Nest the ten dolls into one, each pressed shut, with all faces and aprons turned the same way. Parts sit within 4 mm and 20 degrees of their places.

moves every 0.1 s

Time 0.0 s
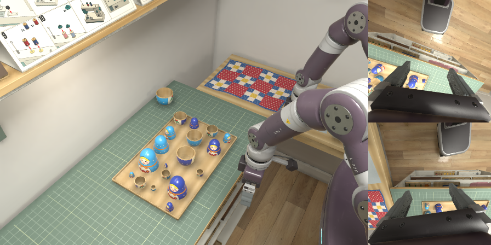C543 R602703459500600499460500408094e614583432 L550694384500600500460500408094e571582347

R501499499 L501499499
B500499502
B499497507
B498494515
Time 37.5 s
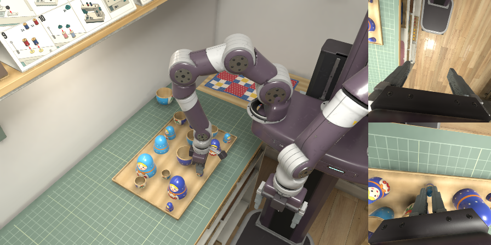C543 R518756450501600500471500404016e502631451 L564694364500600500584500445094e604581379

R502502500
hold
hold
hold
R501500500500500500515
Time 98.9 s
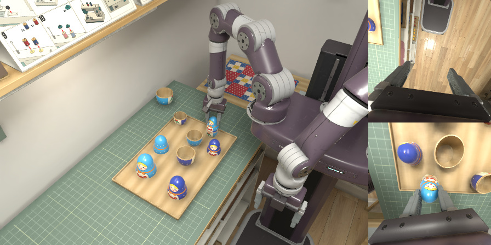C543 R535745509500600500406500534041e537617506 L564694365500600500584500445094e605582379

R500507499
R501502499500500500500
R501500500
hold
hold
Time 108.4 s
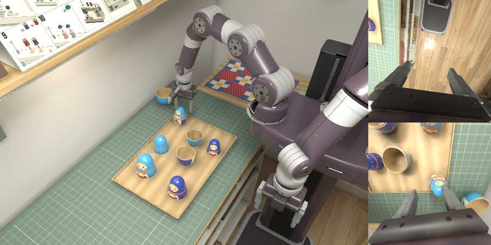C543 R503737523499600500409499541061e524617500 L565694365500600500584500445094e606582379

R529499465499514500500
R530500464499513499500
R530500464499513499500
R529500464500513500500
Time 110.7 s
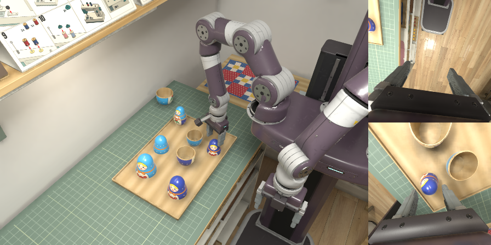C543 R535747484500600500441500581061e525621495 L565694365500600500584500445094e606582379

hold
R500504499
R500508498
R501511498
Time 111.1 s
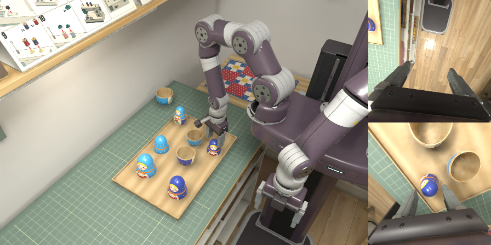C543 R535749484500600500441500581061e524623495 L565694365500600500584500445094e606582379

R501512499
R501512499
R501511499
R501508499
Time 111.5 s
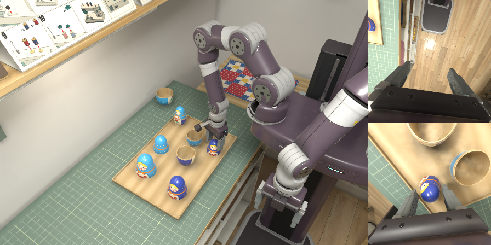C543 R535754484500600500441500581061e523629496 L565694365500600500584500445094e606582379

R501505500
hold
hold
R501499499
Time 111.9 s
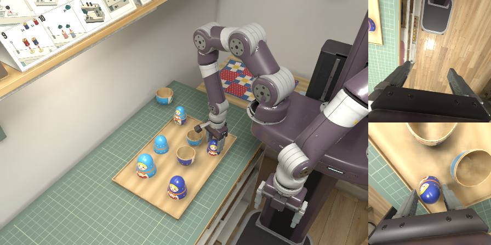C543 R535755484500600500441500581061e523631496 L565694365500600500584500445094e606582379

R501499499500500500460
R501499499500500500460
R501499500500500500460
R501499500500500500490
R500499500500500500490
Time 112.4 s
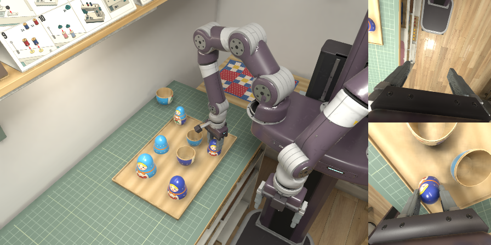C543 R535755484500600500441500581047e523631496 L565694365500600500584500445094e606582379

R500499500500500500490
hold
hold
R501500499
hold
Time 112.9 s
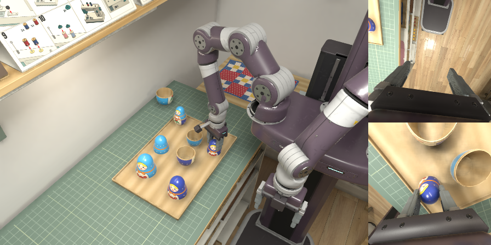C543 R535755484500600500441500581047e523631496 L565694365500600500584500445094e606582379

hold
hold
R501493499
R501485499
R501472500
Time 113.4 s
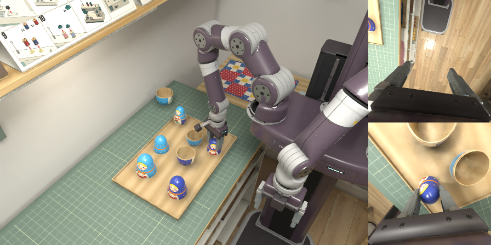C543 R535754483500600500441500581047e523628496 L564694365500600500584500445094e606582379

R500463502500501500500e506462496
R495459507500503500500 Le499500500
R488461514500505500500
R483470521500506500500
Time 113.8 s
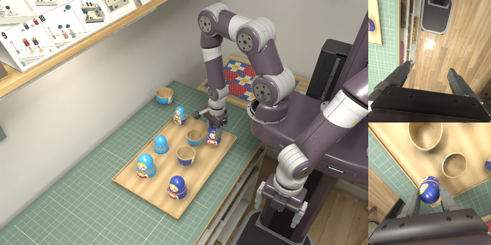C543 R533737486500600500444500583047e527611492 L565694365500600500584500445094e605582379

R478477528500507500500
R473485533500508500500
R471489536500508500500
R471492537500508500500e499501504
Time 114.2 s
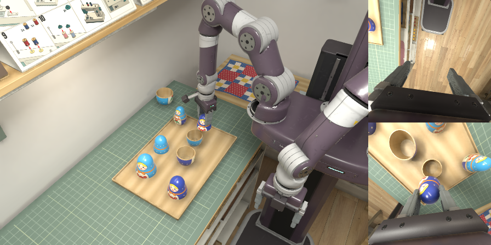C543 R522730499500600500453500588047e529603492 L564694365500600500584500445094e605582379

R471494537501507500500 Le500500500
R472496536501507500500
R472497537500507501500
R472500536500507501500
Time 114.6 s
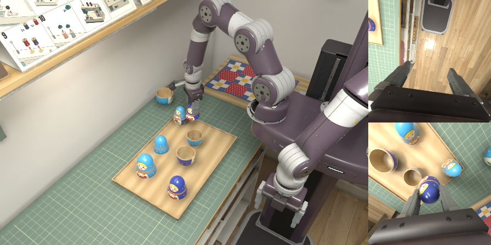C543 R511728513501600500462501593047e527606496 L565694365500600500584500445094e605582379

R472500536501507501500
R474505533501507500500
R478510528501507500500
R487519517
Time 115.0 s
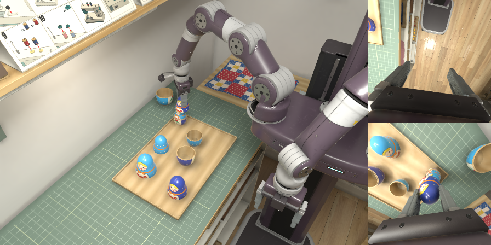C543 R498730529501600499473501596047e523615500 L565694365500600500584500445094e606582379

R495526507
R501526500
R502521498
R502515498
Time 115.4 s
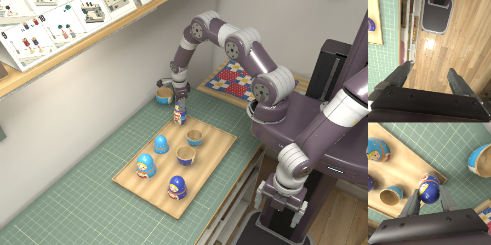C543 R497741531501600500474500597047e521624503 L565694365500600500584500445094e606582379

R501508499
R501503499
hold
hold
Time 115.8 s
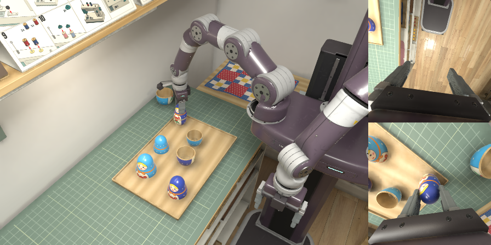C543 R497743531500600500474500597047e521627503 L565694365500600500584500445094e606582379

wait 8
R500499499
R500500498
R500501498
hold
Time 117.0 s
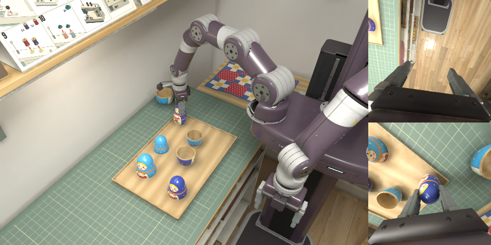C543 R497744530500600500474500597047e521627503 L565694365500600500584500445094e606582379

R500501499
R501502499
R501502499
R501502499
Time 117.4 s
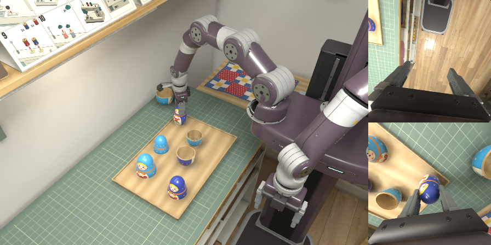C543 R497745530500600500474500597047e520628503 L565694365500600500584500445094e606582379

R500502499
R500503499
hold
hold
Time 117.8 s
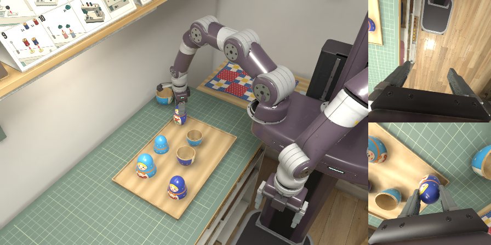C543 R497745530500600500474500597047e520628503 L565694365500600500584500445094e605582379

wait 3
R501501499
R501498499
R501495499
R501492499
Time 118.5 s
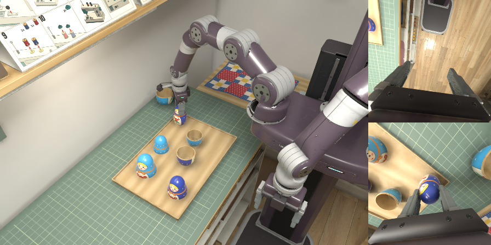C543 R497745530500600500474500597047e520628503 L564694365500600500584500445094e605582379

R501491499
R501493499
hold
hold
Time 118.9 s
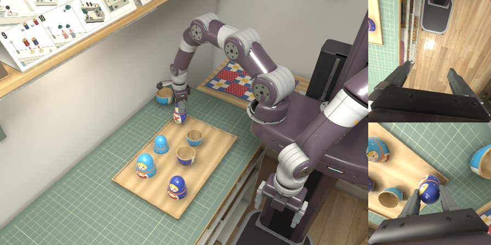C543 R497742530500600500474500597047e521626503 L565694365500600500584500445094e606582379

hold
R501492499
R501484498500499501500
R501477498500495500500
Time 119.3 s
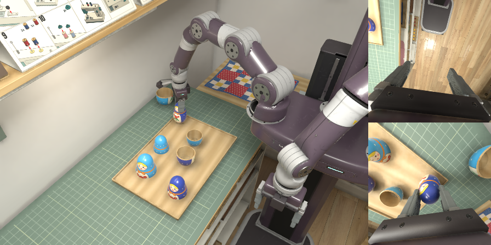C543 R496741530500600500474500596047e521623502 L564694365500600500584500445094e606582379

R502475497500489500500
R502478496500484500500
R503485495499483500500
R504491493499482499500
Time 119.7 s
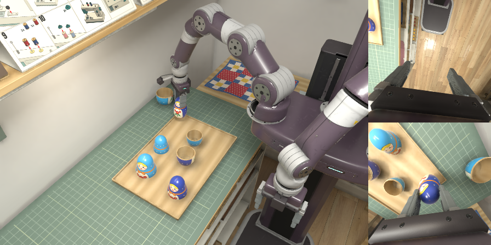C543 R497731528500600500454500589047e523616500 L565694365500600500584500445094e606582379

R504493493500482500500
R505494493500482500500
R505494493500482500500
R505495492500481500500
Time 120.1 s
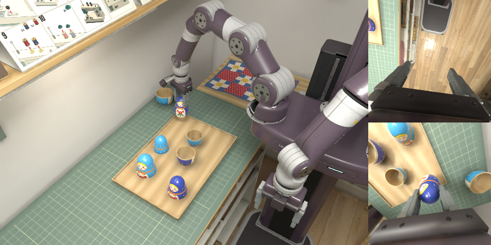C543 R499729526500600500433500574047e524612498 L565694365500600500584500445094e606582379

R504495492500481500500
R505496492500482500500
R505497492500482500500
R505497491499481500500
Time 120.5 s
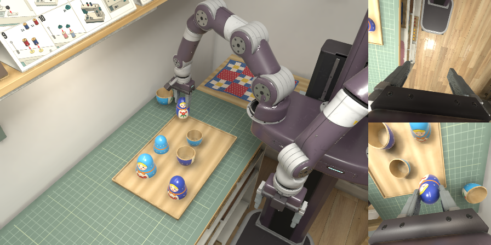C543 R500728522500600500415500553047e524610497 L565694365500600500584500445094e606582379

R504496491499482500500
R505496491500482500500
R506498491500482500500
R506498491500482500500
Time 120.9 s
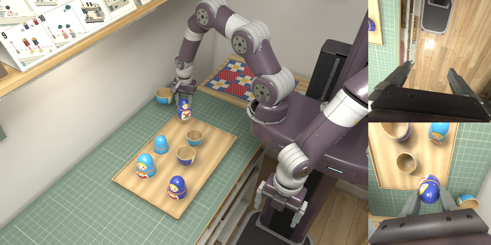C543 R502727519500600500404500528047e525608495 L565694365500600500584500445094e605582379

R505498491500482500500
R505498491500482499500
R505498490500481499500
R505498491500481500500
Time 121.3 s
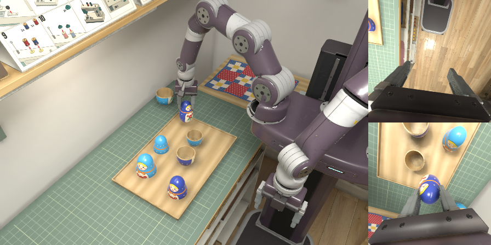C543 R504727515500600500400500501047e525606494 L565694365500600500584500445094e605582379

R506498491499482500500
R506498490499482500500
R505498490500482500500
R505498490500482500500
